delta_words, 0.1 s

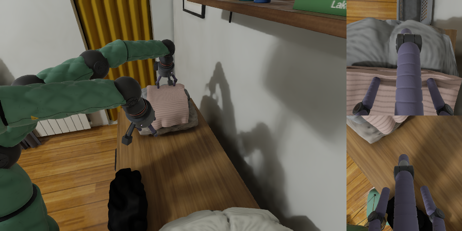R -103 433 519, 10 88 47, 99 -14 6, 64. L -60 460 940, -10 91 41, 74 -21 64, 92. Camera 645, -2 59 81, 100 3 0

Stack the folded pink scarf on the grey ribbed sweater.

R right 0 L left 4 down 3 away 10 tipaway 0 close 1
